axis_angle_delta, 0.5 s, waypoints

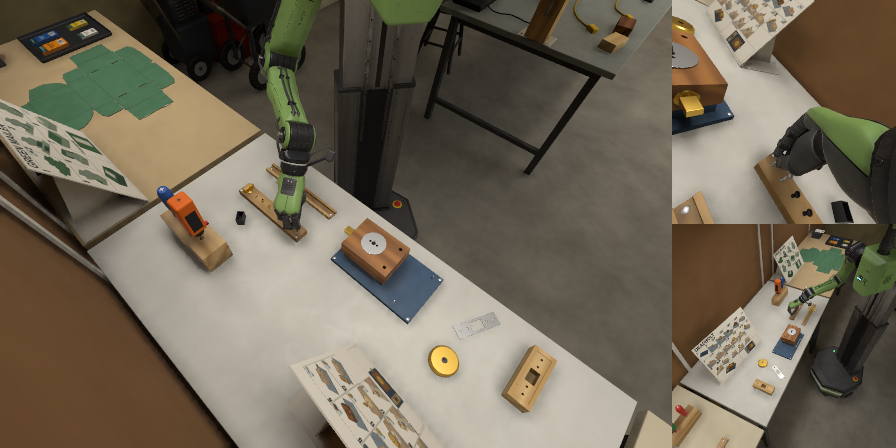R 403 -305 57, 5 -2 -100, 92 -38 6, 0, tips 15 43 124, 24 55 126, 6 54 125, -10 42 58. Base. Camera 901 -270 806, -54 8 -84, 13 99 1

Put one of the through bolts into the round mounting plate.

position: -0.1 0.1 -0.5; rotation: -0.14 0.18 0.97 0.4; thumb: 0.0 0.7 -0.2; index: -0.1 -0.4 -0.1; middle: 0.0 -0.2 -0.1; ring: 0.0 0.0 -0.1
base: 0.0 0.0 0.0
